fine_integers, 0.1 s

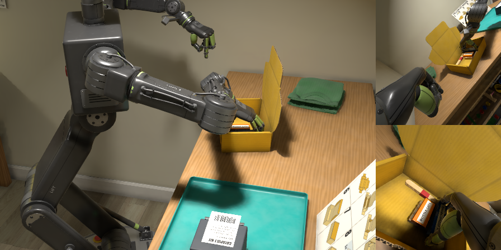R 480 -64 873, 1 1 -100, 99 -17 0, 95, tips 14 -8 124, 21 101 126, 4 101 125, -13 96 122, -28 96 106. L 426 297 1022, 19 -18 -97, -70 67 -26, 0, tips 21 -44 81, 18 -48 125, 6 -43 74, -10 -40 67, -22 -38 60. Base. Camera 67 -1422 1732, 14 85 -50, 98 -17 -2
47994,-6425,87332,-23941,-20248,-227,9459,1410,-819,12401,2133,10138,12550,379,10142,12525,-1300,9611,12160,-2767,9624,10649,42562,29677,102156,-11818,27744,-3695,0,2148,-4417,8061,1764,-4794,12463,638,-4337,7425,-978,-3989,6657,-2205,-3829,5979,0,0,0

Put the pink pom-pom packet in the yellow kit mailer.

48058,-6470,88228,-23943,-20242,-223,9454,1408,-775,12414,2127,10140,12550,384,10076,12524,-1284,9569,12157,-2778,9694,10639,42571,29680,102148,-11815,27743,-3682,0,2146,-4429,8066,1719,-4783,12478,640,-4336,7415,-980,-3989,6648,-2203,-3830,5971,0,-2,-1
